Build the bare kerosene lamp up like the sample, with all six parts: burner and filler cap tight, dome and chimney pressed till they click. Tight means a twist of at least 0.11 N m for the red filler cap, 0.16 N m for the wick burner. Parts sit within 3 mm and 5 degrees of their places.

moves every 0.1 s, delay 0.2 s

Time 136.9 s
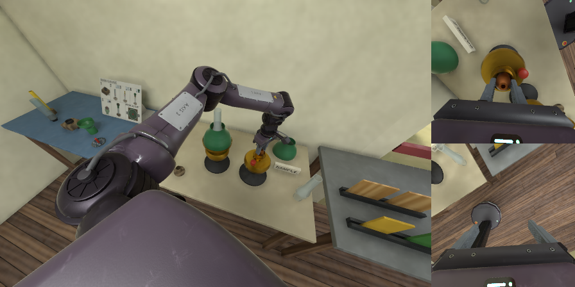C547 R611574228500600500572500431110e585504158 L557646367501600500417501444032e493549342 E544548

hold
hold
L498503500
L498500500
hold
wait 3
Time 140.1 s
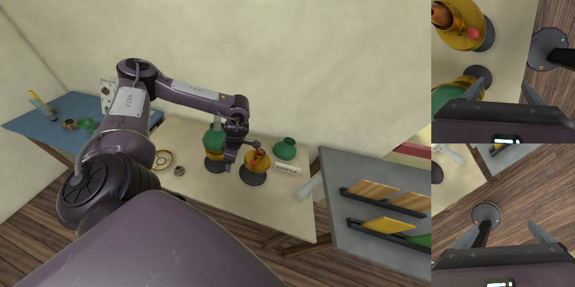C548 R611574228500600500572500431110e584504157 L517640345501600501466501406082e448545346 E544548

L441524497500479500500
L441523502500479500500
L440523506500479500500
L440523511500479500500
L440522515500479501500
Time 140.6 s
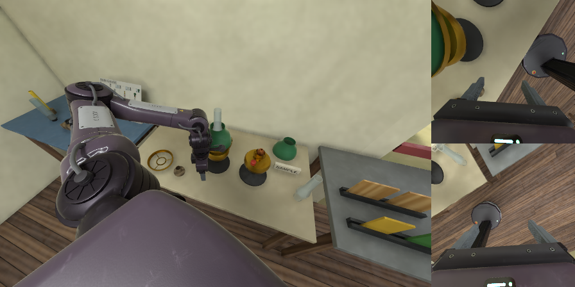C548 R611574228500600500572500431110e585504158 L482653342500600500510500401082e418554334 E544548

L443519520500479501500
L444518524501479500500
L445517527501479500500e487503480
L446517530500479500500e493503489
L449516534500479500500e499502498
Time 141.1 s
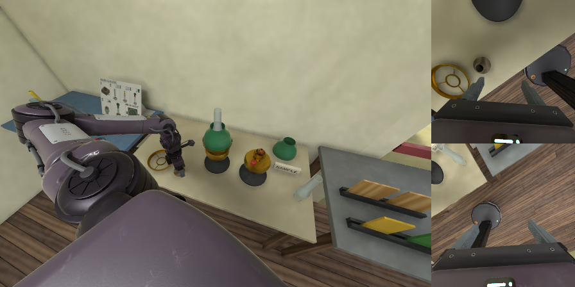C548 R611574228500600500572500431110e585504158 L450664353500600500549500413082e400558316 E544548

L450514537500479500500e505496508
L453512539501479500500e512492520
L456510541501480501500
L461509542501480501500
L466509539500479501500
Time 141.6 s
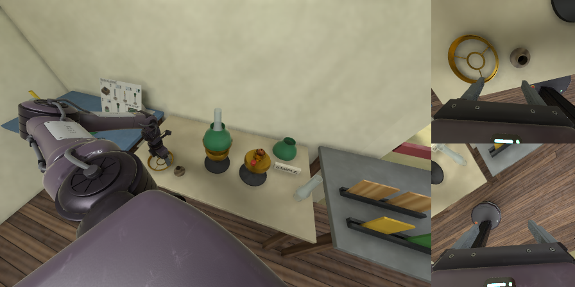C548 R611574228500600500572500431110e585504158 L422672373500600500579500439082e401557317 E544548

L476509530500483500500
L485509520501488500500e519509516
L492510509e511508508
L497510501e506505504
L500506499e502503501
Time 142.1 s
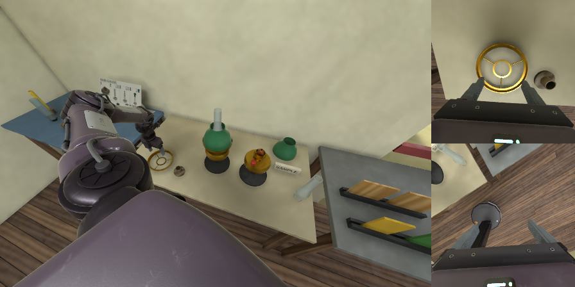C548 R611574228500600500572500431110e585504157 L409677390500600499594500465082e414559331 E544548

hold
hold
hold
hold
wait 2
L500511499500499500500
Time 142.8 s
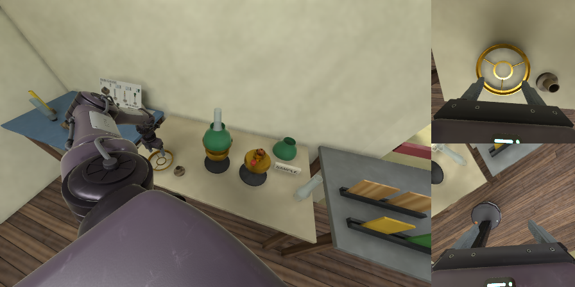C548 R611574228500600500572500431110e585504158 L408679390500600500594500465082e416561332 E544548

L500522499
L500530499
L500534500
L500533499
L499527499
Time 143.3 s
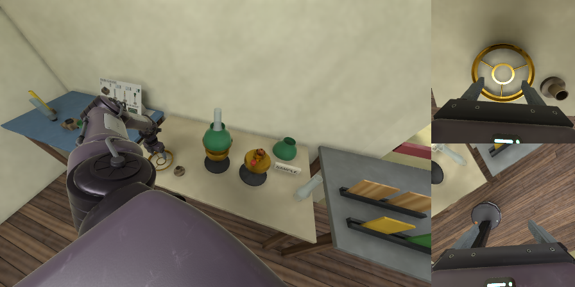C548 R611574228500600500572500431110e585504158 L408689390500600499594500466082e421565335 E544548

L499519499
L499513498
L499507499
hold
hold
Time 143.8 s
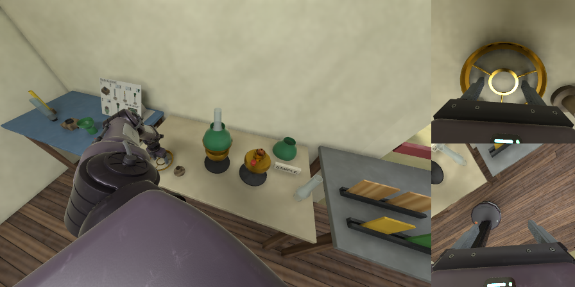C548 R611574228500600500572500431110e585504158 L408700390500600500594500466082e428577336 E544548

L500502499500500500473
hold
hold
hold
hold
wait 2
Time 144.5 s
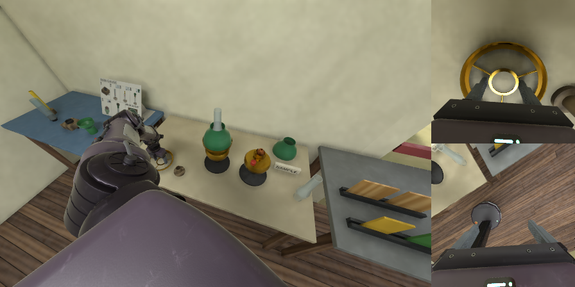C548 R611574228500600500572500431110e585504158 L408700390500600500594500466065e428578336 E544548

hold
L500500500
L500493500
L500483500
L499472499
L499466498
L499469498
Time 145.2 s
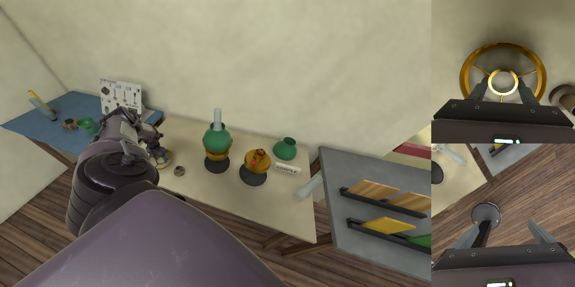C548 R611574228500600500572500431110e585504157 L408697390500600500594500466065e426574336 E544548

L500478499
L500488499
hold
hold
hold
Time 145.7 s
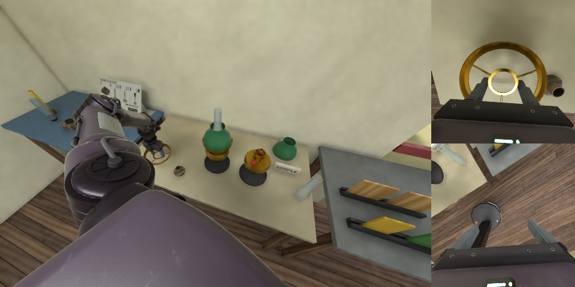C548 R611574228500600500572500431110e585504158 L408683390500600500594500466065e418563334 E544548

L509495491501501500500
L519490482501502500500
L529484472500502500500
L537480465499503500500
L543478461500504500500
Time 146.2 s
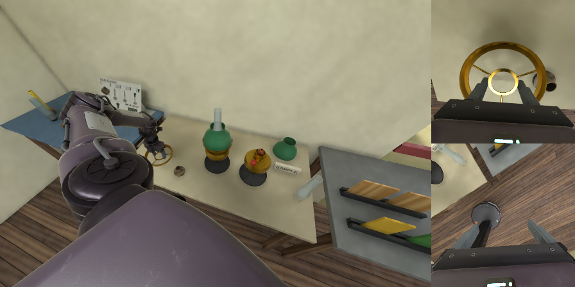C548 R611574228500600500572500431110e585504157 L412681386500600501594501465065e414560330 E544548

L545478459500503499500
L546479459499503499500
L547480459499503500500
L547481460499504500500
L548481461499504499500
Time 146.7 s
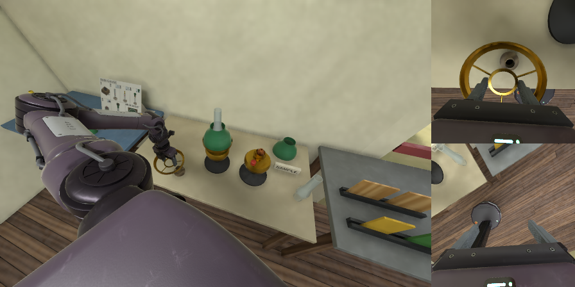C548 R611574228500600500572500431110e585504158 L435670366500600501591500459065e402554318 E544548

L551481462500503500500
L553482465500503500500
L554482468499504500500
L555481472499504500500
L556480477500503500500
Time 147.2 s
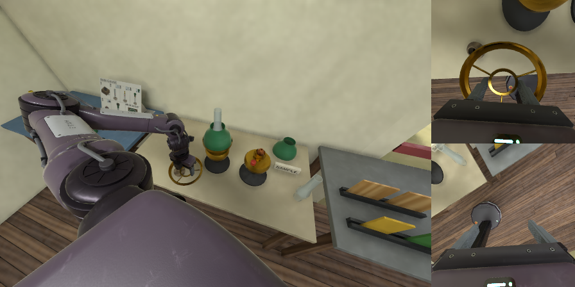C548 R611574228500600500572500431110e585504158 L462659346500600501588501453065e403553320 E544548

L558479483500503500500e544507537
L559478490500504500500e552503536
L559477497500504500500e556497532
L559478502499503499500e557489526
Re501500500 L558478508499503499500e559476520
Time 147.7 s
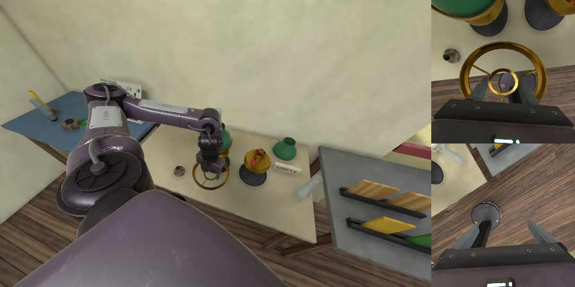C548 R611574228500600500572500431110e585504158 L497646335500600501585501447065e425557338 E544548

L557479516500504500500e559466513
L556480523501504500500e559462505
L554482528500503499500e556464498
L552484533500503499500e551477495
L550488538501504499500e550491493
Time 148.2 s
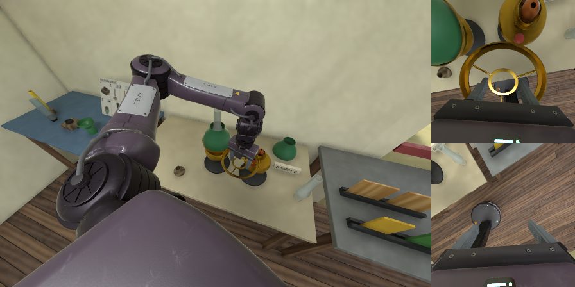C548 R611574228500600500572500431110e584504157 L529634343499600500581500441065e457544347 E544548

L547494540501504499500e553498490
L539506536501503500500
L530518530501503500500
L516524518501504499500
L504523507500503499500
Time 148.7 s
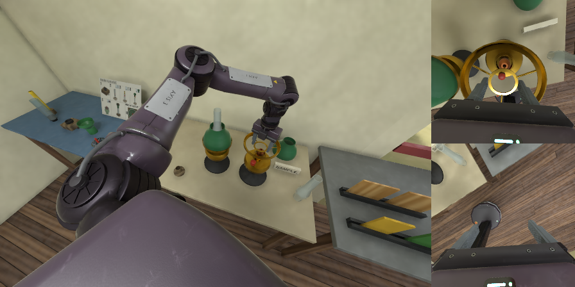C548 R610574227500600500572500431110e584504157 L554632363499600500577500436065e485538343 E544548

L498519501500502499500
L497516500500502500500
L498514499
L499512499
L499507500
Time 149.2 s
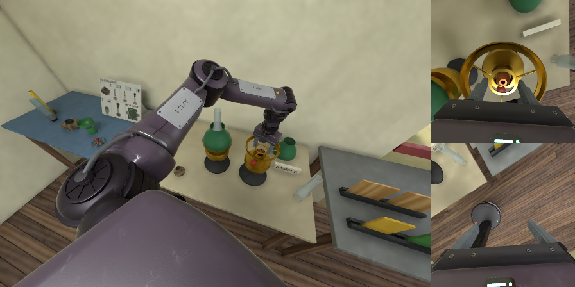C548 R610574227500600500572500431110e585504157 L557642366500600500574500432065e493545341 E544548

hold
hold
hold
L499500499
hold
hold
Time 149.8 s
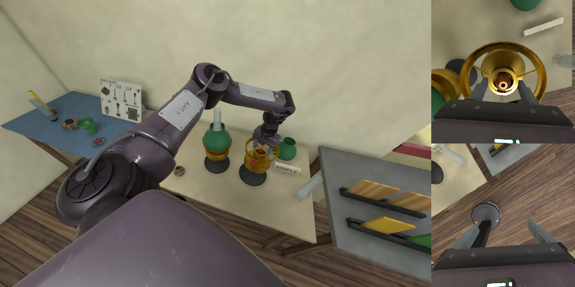C548 R610574227500600500572500431110e584504157 L557645366500600500574500432065e493547341 E544548

L498505499
L498510498
L498512498
L499511499
L499510499
L499509499501501500500
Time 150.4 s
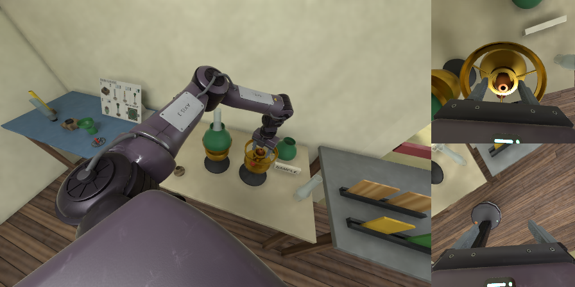C548 R610574227500600500572500431110e584504157 L556649366500600500574500432065e493549341 E544548

L499506499
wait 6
L499501499500500500514
L499501499500500500511
hold
hold
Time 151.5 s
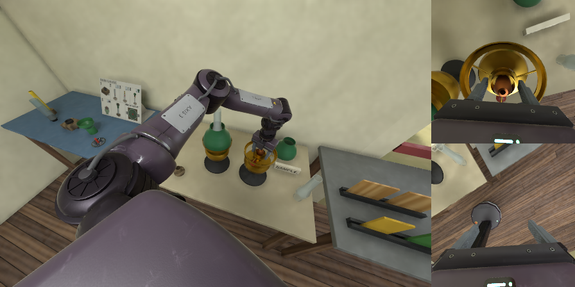C548 R610574227500600500572500431110e584504157 L557651366500600500573501432065e494550341 E544548

hold
hold
L499497500
L499491500
L500484500
L500480499500501499500
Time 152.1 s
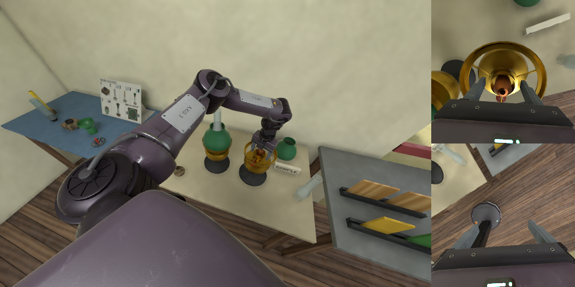C548 R610574227500600500572500431110e584504157 L557651366499600500573501432076e494550341 E544548

L498477495500506500527
L495475489500512500500
L494474485500515500500
L493475483500516500500
L494478485500516500500
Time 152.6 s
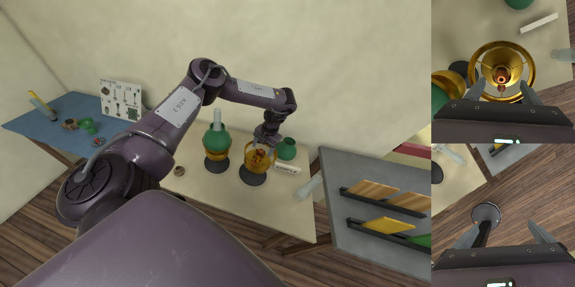C548 R610574227500600500572500431110e584504157 L556640364500600501566500425076e490543342 E544548

L495481488500516500500
L496486490499515500500
L497490492499511500500
L497494495500507501500
hold
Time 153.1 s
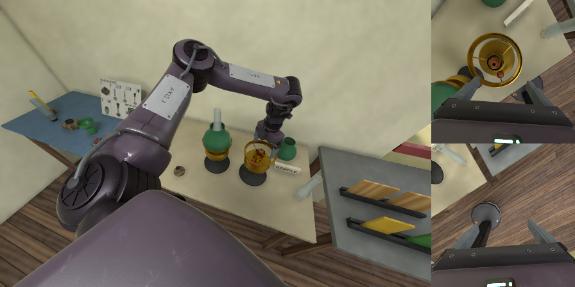C548 R611574227500600500572500431110e584504157 L554628357501600501541500409103e485535342 E544548

L499500499
L499501499
hold
B502501499
B507504497
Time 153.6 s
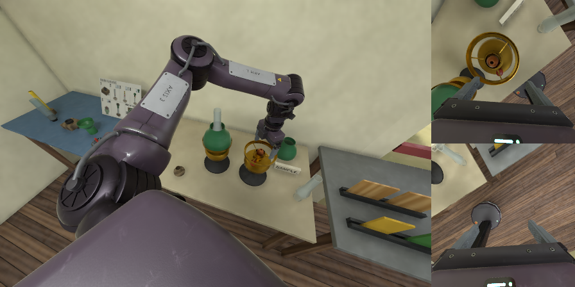C548 R611574227500600500572500431110e584504157 L553626355500600501535501406103e484533342 E544548

B514508494
B522513490
B529517487
B535520484
B539522482
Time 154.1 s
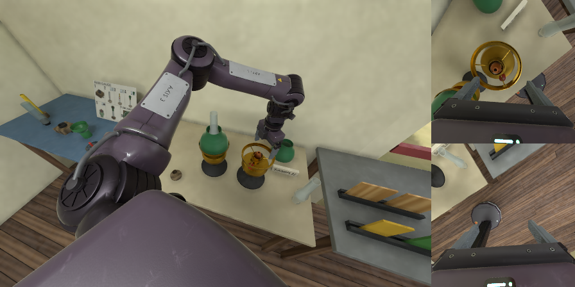C547 R611574228500600500572500431110e585504157 L553626356500600501535501407103e484533341 E544548

B543524481
B546526480
B548527479
B548527478
B547526478
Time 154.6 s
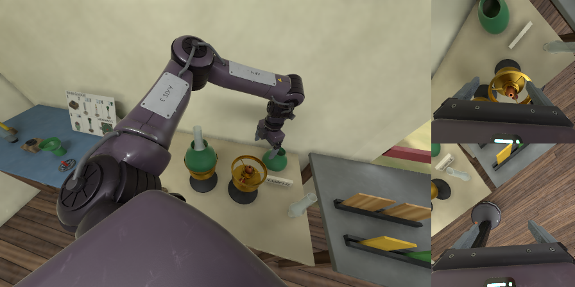C548 R611574228500600500572500431110e584504156 L553626356500600501535501407103e483533339 E544548

B545525480
B542523481
B537521483
B532518486
B526515489
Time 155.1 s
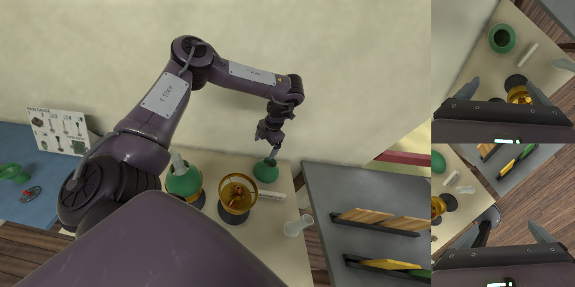C548 R610574227500600500572500431110e584504155 L553626355500600500535501407103e483533339 E544548

B518511491
B511507494
hold
hold
hold
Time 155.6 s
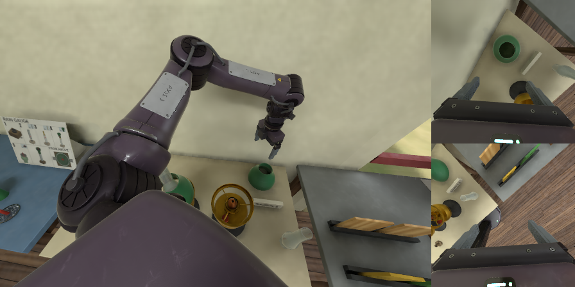C548 R610574227500600500572500431110e584504156 L553626355500600500536501407103e484533341 E544548

hold
hold
hold
hold
hold
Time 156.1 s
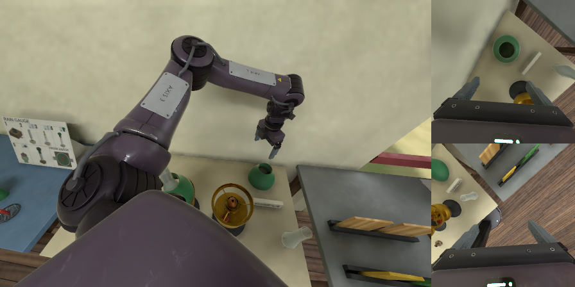C548 R611574227500600500572500431110e584504157 L553626355500600501536501407103e484533341 E544548

L505512500
L511526501
L516539499
L519547497
L521549498
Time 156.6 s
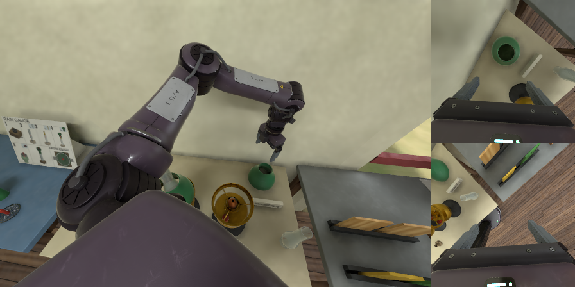C548 R611574228500600500572500431110e585504157 L557634356500600501536501407103e488537341 E544548

L522545503
L518536507500501499500
L512527508
L505519506
L500514502
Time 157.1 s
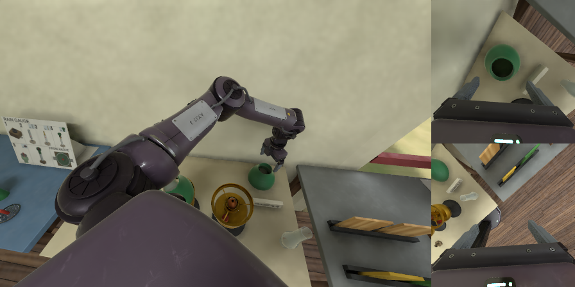C548 R610574227500600500572500431110e584504157 L567657357499600500535500406103e503553335 E544548

L498508500
L499503500501500500500
hold
hold
hold
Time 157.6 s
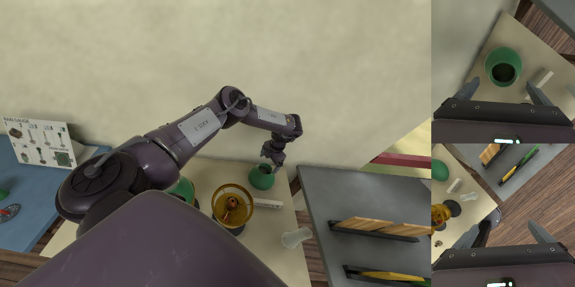C548 R610574227500600500572500431110e584504157 L568662358500600501535501406103e507558333 E544548

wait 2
L498512499
L497523499
L498529499e505525492
L499528499e505527490
L498523499
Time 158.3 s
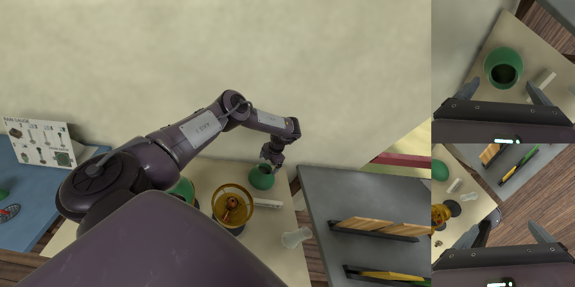C548 R610574227500600500572500431110e584504157 L568667358499600501535501406103e508561332 E544548

L499515500500500499500
L499508499
hold
hold
L499500500500500500465
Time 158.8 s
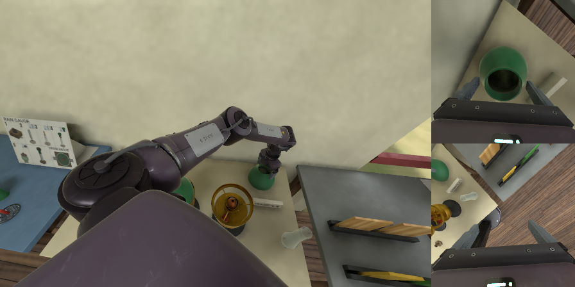C548 R610574227500600500572500431110e584504157 L568677358500600500535500406103e510570328 E544548

hold
hold
hold
hold
hold
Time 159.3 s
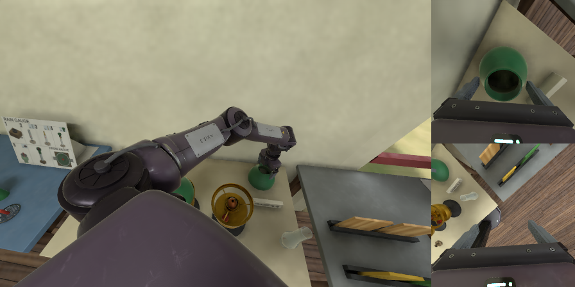C548 R610574227500600500572500431110e584504157 L568677358500600500535500406101e510570328 E544548

hold
hold
L499499499
L498491499
L498481500
L499471500
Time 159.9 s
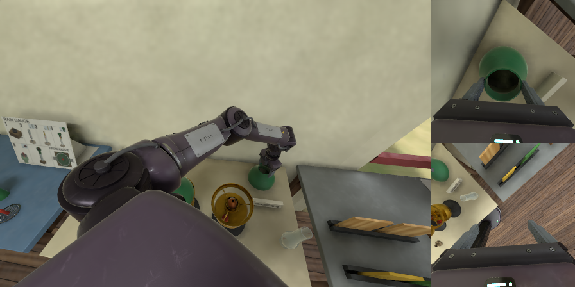C548 R610574227500600500572500431110e584504157 L568677358500600500535500406078e510570328 E544548

L498466499
L499469500
L499477499
L499488499
L499496500
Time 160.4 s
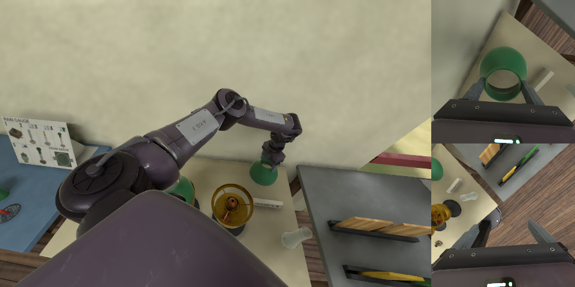C548 R610574227500600500572500431110e584504157 L568663358500600501535500406078e505560334 E544548

hold
hold
L494489494500506500500
L488476489500513500500
L481463487500518500500
L474455485500521500500
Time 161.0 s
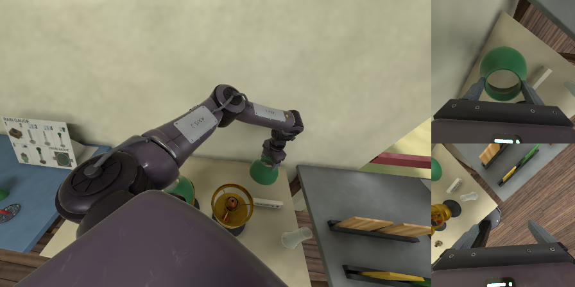C548 R610574227500600500572500431110e584504157 L567658357500600500531500405078e503556335 E544548

L471449486499522500500
L468446488499523500500
L467445489500523500500
L467447488500523501500e464466499
L466456483499523501500e466472497
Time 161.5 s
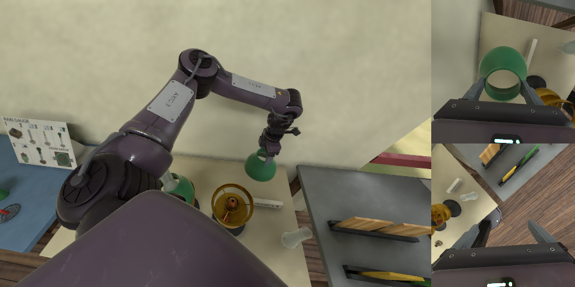C548 R610574227500600500572500431110e584504157 L554633350501600500492501400078e484538343 E544548

L467468479499522501500e467475495
L473482480500518500500e475480494
L480493483500512500500e484489496
L489499490499506501500
hold
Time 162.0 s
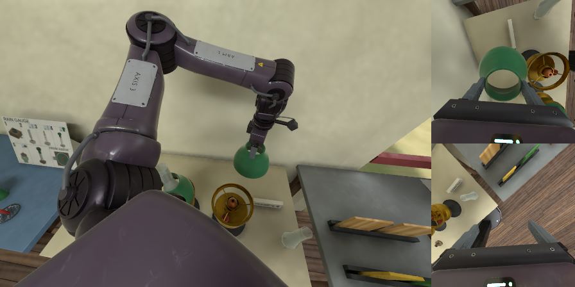C548 R611574228500600500572500431110e585504158 L537612342501600501453501412078e466523341 E544548

hold
hold
B499499501
B496492509
B489479524
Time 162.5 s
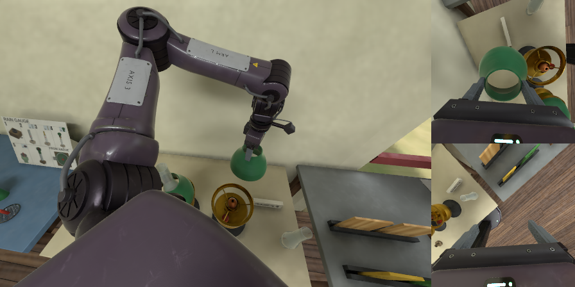C548 R611574228500600500572500431110e584504157 L535612339500600500449500414078e463522341 E544548

B483465539
B479457548
B478455550
B479459545
B485470534
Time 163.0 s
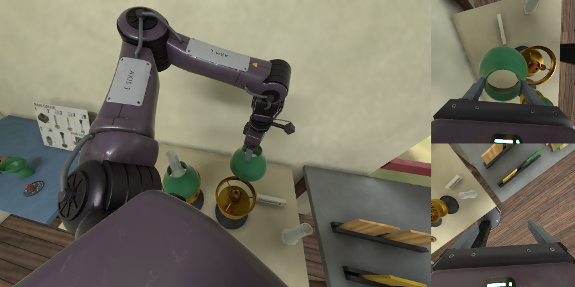C548 R610574227500600500572500431110e585504157 L535612339500600499449500414078e464522340 E544548

B492484519
hold
hold
hold
hold
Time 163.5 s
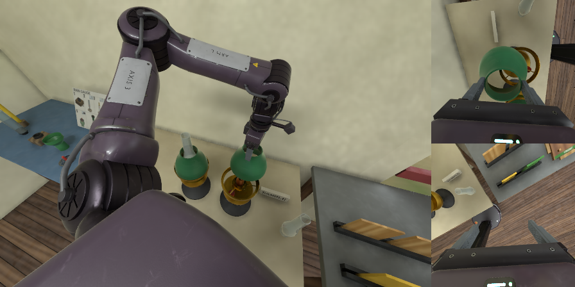C547 R611574228500600500572500431110e584504159 L535612340500600500449500414078e463522342 E544548

hold
hold
hold
hold
hold
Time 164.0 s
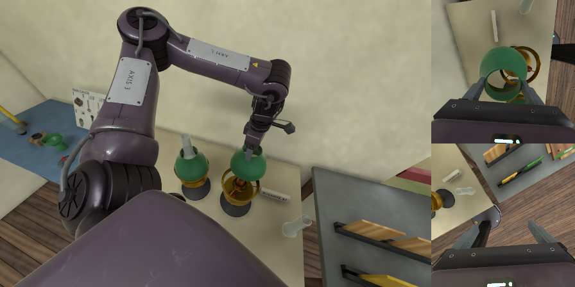C548 R611574228500600500572500431110e584504158 L535612339500600500449500414078e463522341 E544548

hold
E491500
E467500
E434500
E402500
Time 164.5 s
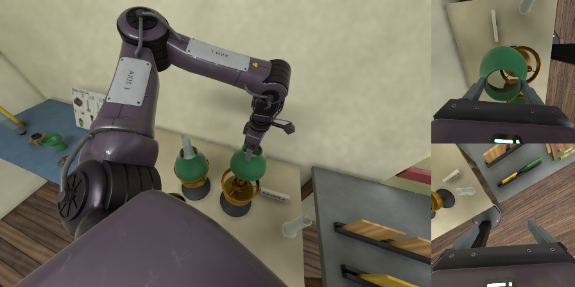C548 R611574228500600500572500431110e585504158 L534612340500600500449500414078e463522341 E543548

E382500
E377500
E388500
E416500
E451500
